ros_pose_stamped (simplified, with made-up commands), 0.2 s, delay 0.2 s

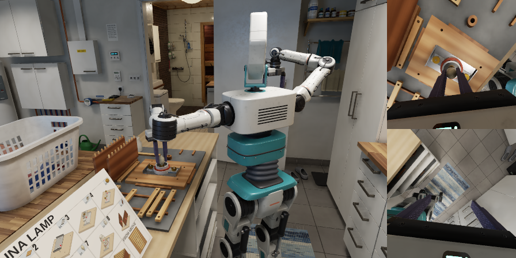R 350 -369 319, 0 0 -100, 0 -100 0, 128. L 207 457 95, 0 0 -100, 3 -100 0, 30. Base. Camera -895 761 647, 86 -38 -33, -42 -91 -3
right_pose: {position: {x: 0.3496, y: -0.3685, z: 0.3191}, orientation: {x: -1.000, y: 0.000, z: 0.000, w: 0.001}}
right_gripper: {position: 0.1280}
left_pose: {position: {x: 0.2071, y: 0.4569, z: 0.0946}, orientation: {x: 1.000, y: 0.014, z: 0.001, w: 0.001}}
left_gripper: {position: 0.0304}
base: {forward: 0.0000, left: 0.0000, turn_left: 0.000}

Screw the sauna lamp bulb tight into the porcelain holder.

left_pose: {position: {x: 0.2073, y: 0.4568, z: 0.0947}, orientation: {x: 1.000, y: 0.014, z: 0.001, w: 0.001}}
left_gripper: {position: 0.0422}
base: {forward: -0.0003, left: 0.0000, turn_left: 0.000}
